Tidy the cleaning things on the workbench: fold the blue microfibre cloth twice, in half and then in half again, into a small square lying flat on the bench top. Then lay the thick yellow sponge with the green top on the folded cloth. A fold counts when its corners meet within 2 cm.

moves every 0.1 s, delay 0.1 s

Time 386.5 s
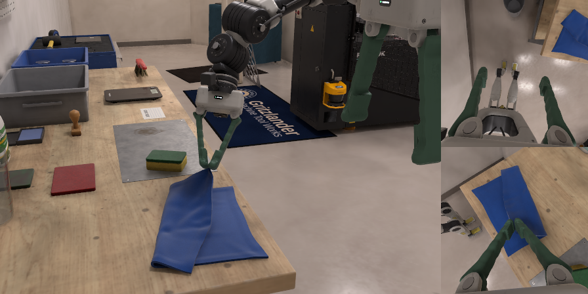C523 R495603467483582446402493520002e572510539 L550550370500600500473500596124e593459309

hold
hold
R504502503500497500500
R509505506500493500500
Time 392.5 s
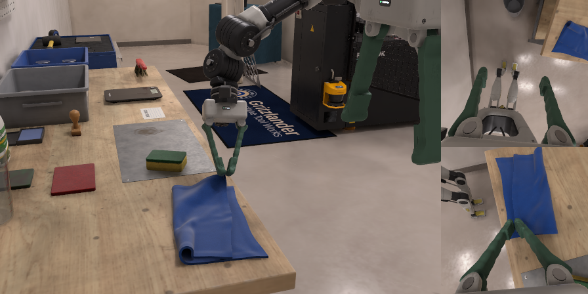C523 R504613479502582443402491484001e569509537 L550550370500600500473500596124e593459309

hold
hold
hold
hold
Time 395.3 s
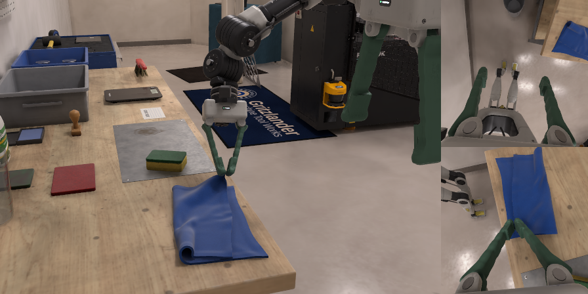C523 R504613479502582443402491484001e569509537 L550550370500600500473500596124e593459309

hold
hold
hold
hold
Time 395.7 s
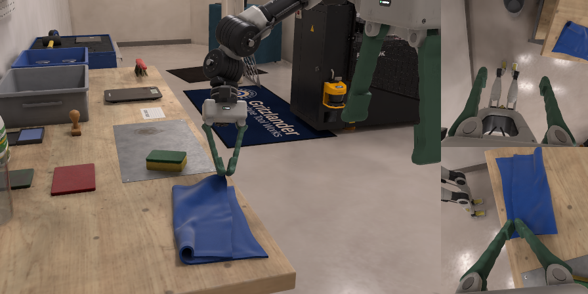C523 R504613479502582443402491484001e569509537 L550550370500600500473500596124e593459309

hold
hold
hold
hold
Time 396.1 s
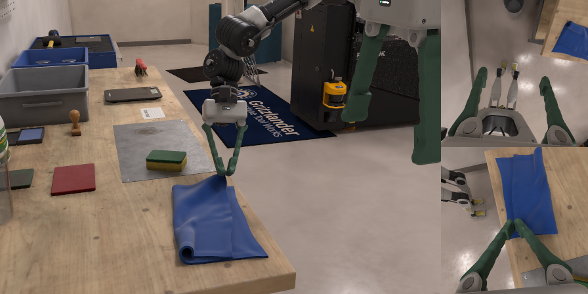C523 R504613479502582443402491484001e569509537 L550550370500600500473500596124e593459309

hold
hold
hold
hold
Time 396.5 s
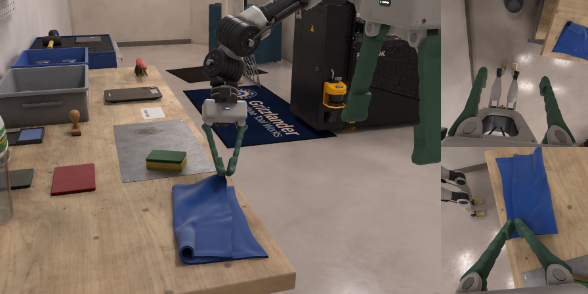C523 R504613479502582443402491484001e569509537 L550550370500600500473500596124e593459309

hold
hold
hold
hold
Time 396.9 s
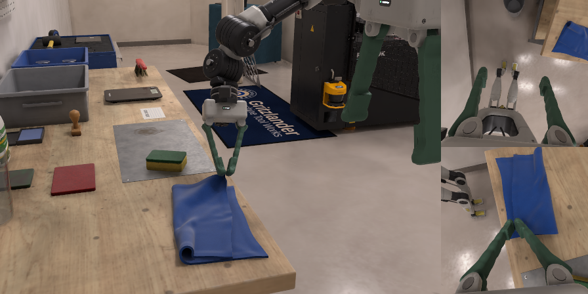C523 R504613479502582443402491484002e569509537 L550550370500600500473500596124e593459309

R503503505
R506507509
R507511512
R508514514
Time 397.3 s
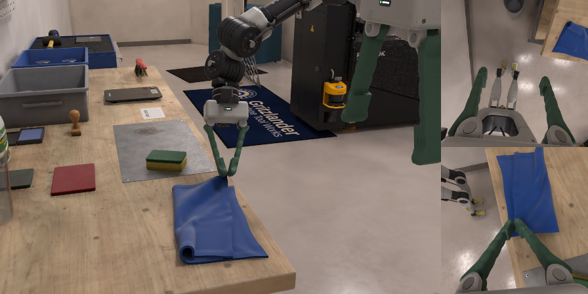C523 R506615481502582443402491484001e571510539 L550550370500600500473500596124e593459309

R506513511
R504511507500500500528
R502507504
hold
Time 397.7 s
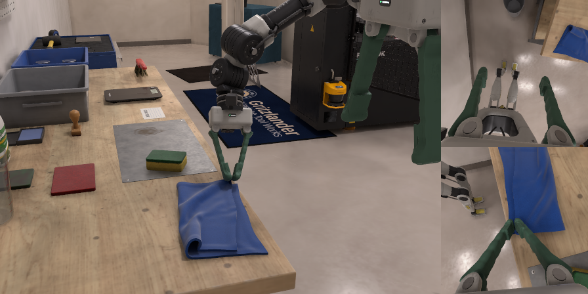C523 R508620485502582443402491484001e572513540 L550550370500600500473500596124e593459309

hold
hold
hold
R500499500500500500507
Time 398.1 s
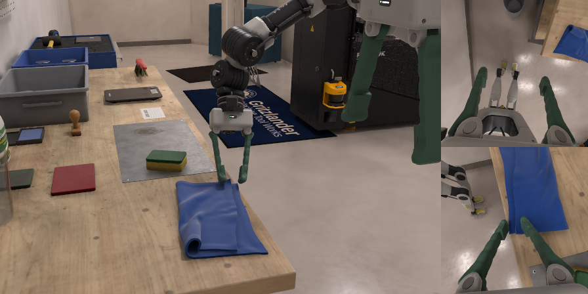C523 R508621486502582443402491484030e572513540 L550550370500600500473500596124e593459309

R502493500501499498500
R504486500501498495505
R504480500501498494500
R504477499501499495504
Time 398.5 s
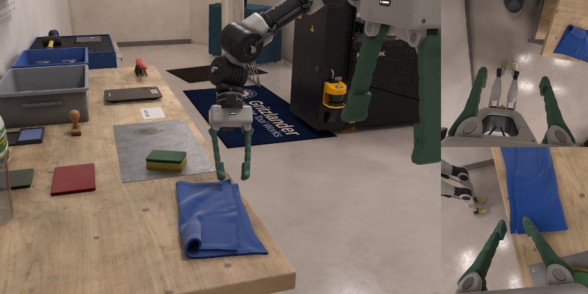C523 R509618486505582444402494483041e571510538 L550550370500600500473500596124e593459309

R504473493502501495500
R503471483503504495500
R499480469505510497500
R497492457507514498500
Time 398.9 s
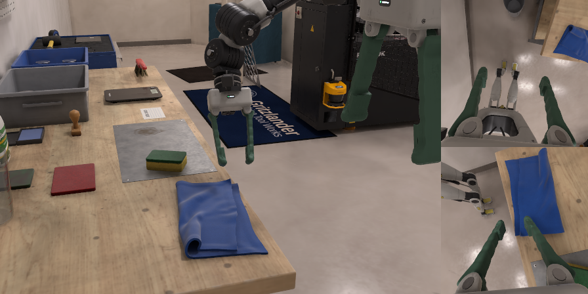C523 R511606482510584446401502485045e571503536 L550550370500600500473500596124e593459309

R496498453507516499500
R495499452506517500500
R495499451505518500500
R495498451505518501500
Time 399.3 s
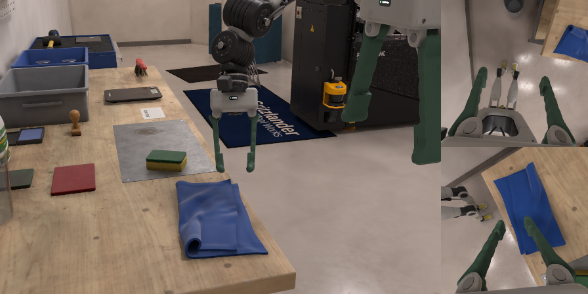C523 R509604463499589454400504509045e568501534 L550550370500600500473500596124e593459310

R495498452504518502500
R495499452503517502500
R495503452503517502500
R495506452502518502500
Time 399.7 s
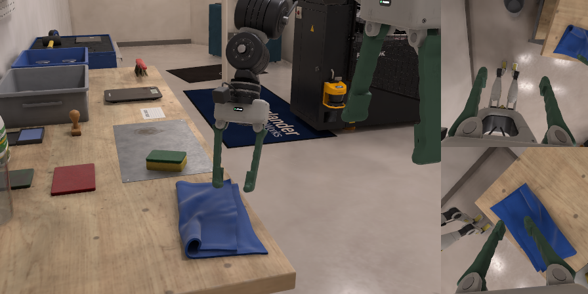C523 R507603441487592463406501535045e557494522 L550550370500600500473500596124e593459310

R495510454501517502500
R496512459501515503500e469497456
R497510469500511503500e476508468
R498507480500507502500e484511482
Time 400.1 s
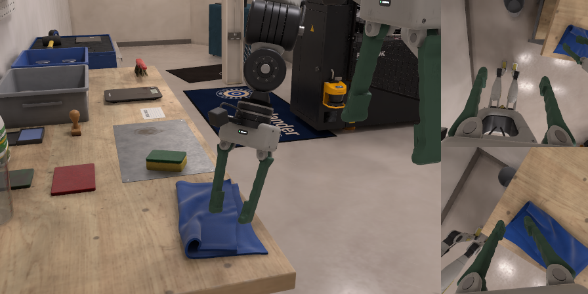C523 R505608420474592471419496559045e540490498 L550550370500600500473500596124e593459310

R499504490500504501500e491509492
hold
hold
hold
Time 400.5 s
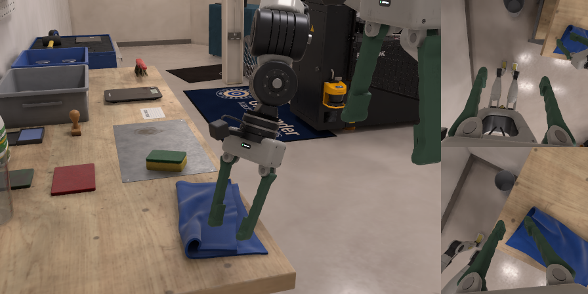C523 R505609416472592473423495563045e538492496 L550550370500600500473500596124e593459309

R501504505e500509509
R502509510500501500500e500518516
R503514512500502500500e500517515
R503517512500502500500e499515509
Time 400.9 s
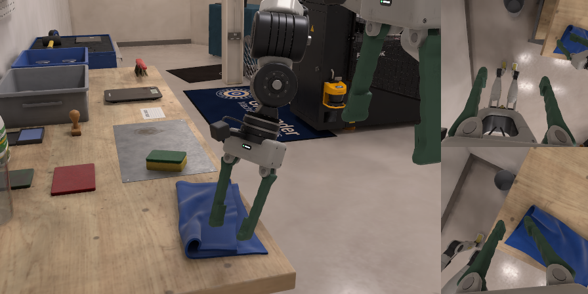C523 R505611418471592473423495564045e538496499 L550550370500600500473500596124e593459309

R502518507
R501518503
R500516501
R500514501500500500485
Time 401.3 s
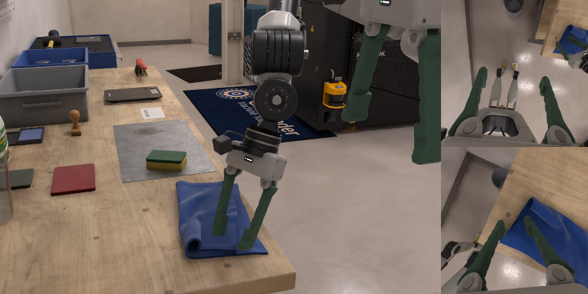C523 R506619421471592473424495565045e537502501 L550550370500600500473500596124e593459309

R499508501
R497502503500500500470
R495500504
R494500505500500500490
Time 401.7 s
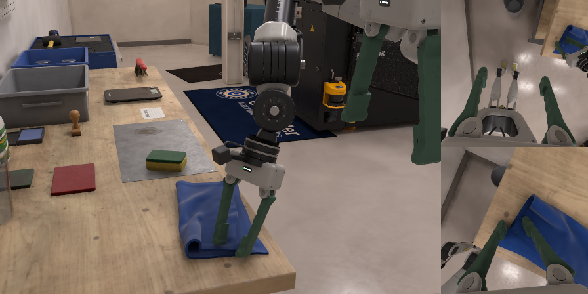C523 R506623422471592474424495565032e536505501 L550550370500600500473500596124e593459309

R494500505500500500491
R493500505500500500492
R494501505500501500490
R497499504500500500495
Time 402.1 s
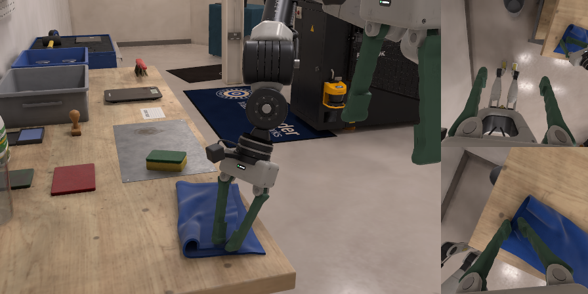C523 R503623424471592474424495565011e537505503 L550550370500600500473500596124e593459309

R500494502500500500500
R502489500
R505483498
R507478498
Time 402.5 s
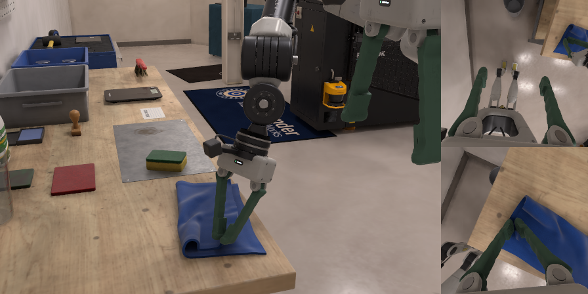C523 R503620425471592474424495565004e538504504 L550550370500600500473500596124e593459309

R508481498
R507487499501500501500
R504494499
hold
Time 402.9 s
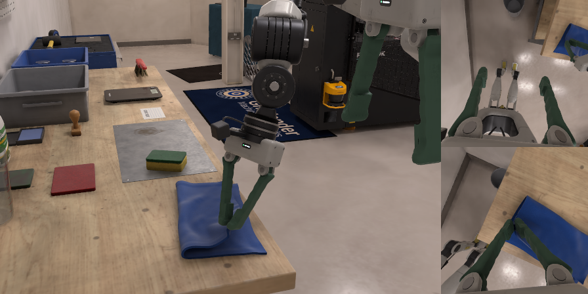C523 R506612424470592474424494565004e540498505 L550550370500600500473500596124e593459309

R500500500500500499500
hold
hold
hold
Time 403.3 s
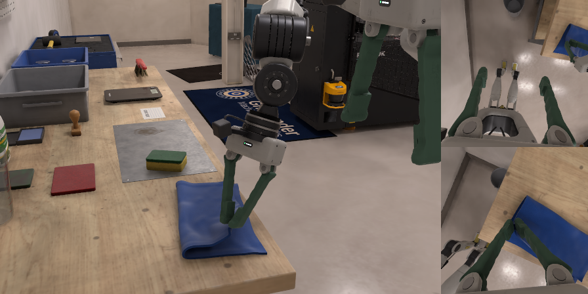C523 R506612424471592474424494565004e541498505 L550550370500600500473500596124e593459309

hold
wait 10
R505500499500500501500
R511500498
R515501498501500501500
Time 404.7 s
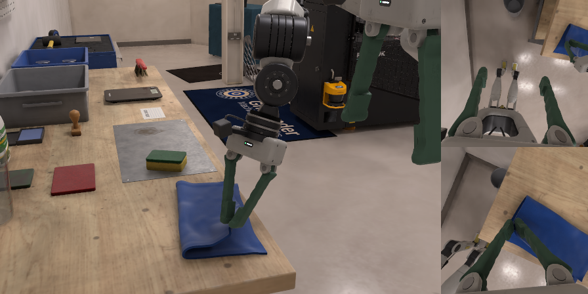C523 R508612424470592474424494565004e541498505 L550550370500600500473500596124e593459309

R515503498
R514505498501501501500
R513506499
R511507499501500501500
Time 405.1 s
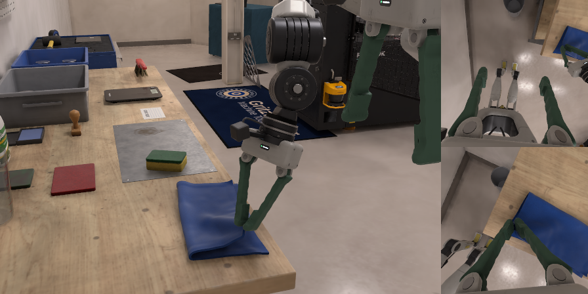C523 R513613424468592476425492566004e539497503 L550550370500600500473500596124e593459309

R509507499
R506504499
hold
R500500500
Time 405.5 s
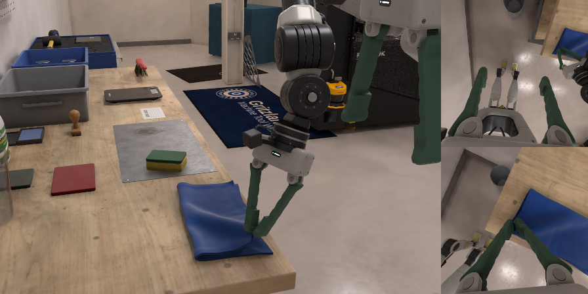C523 R517616423467592476425490566004e538498500 L550550370500600500473500596124e593459309

hold
hold
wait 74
R502504500
R503508500
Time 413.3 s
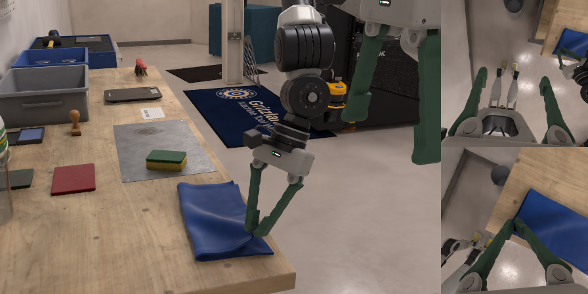C523 R517616423468592476425490566004e538498500 L550550370500600500473500596124e593459309

R503510500
R501510500500500500526
R501506500
hold
